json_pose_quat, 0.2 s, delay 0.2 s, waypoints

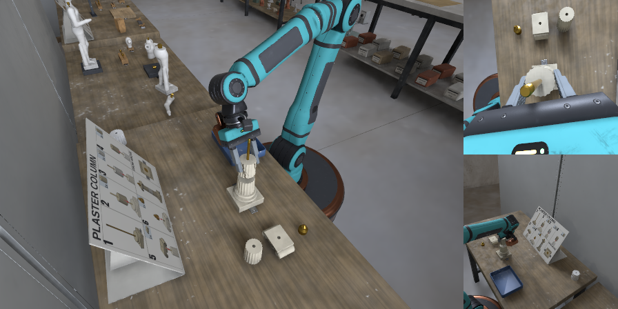R 471 94 162, 9 46 -88, 98 -19 0, 51. Camera 913 439 717, -54 -50 -68, -69 72 2
{"arm": {"position": [0.471, 0.094, 0.162], "rotation": [0.154, -0.750, -0.616, -0.186], "gripper": 0.051}}

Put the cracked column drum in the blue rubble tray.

{"arm": {"position": [0.471, 0.094, 0.175], "rotation": [0.153, -0.747, -0.619, -0.186], "gripper": 0.048}}
